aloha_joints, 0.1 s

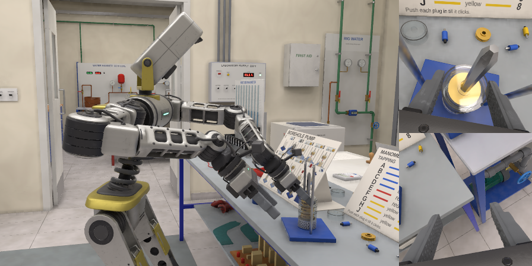R joints 73 91 -83 128 48 -48 -126, 453 -360 187, 72 1 -69, 1 -100 0, 65. L joints 86 0 -110 73 -137 67 96, 593 -44 112, 72 4 -70, 6 -100 0, 57. Torso joints 405. Base. Camera 382 -1194 476, -12 98 -13, 99 13 1
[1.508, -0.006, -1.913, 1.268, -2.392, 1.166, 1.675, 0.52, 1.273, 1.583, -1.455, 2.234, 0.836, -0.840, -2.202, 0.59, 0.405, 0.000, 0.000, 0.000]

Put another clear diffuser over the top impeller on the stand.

[1.508, -0.006, -1.913, 1.268, -2.392, 1.166, 1.675, 0.64, 1.272, 1.583, -1.455, 2.233, 0.836, -0.840, -2.203, 0.59, 0.405, 0.000, 0.000, 0.000]
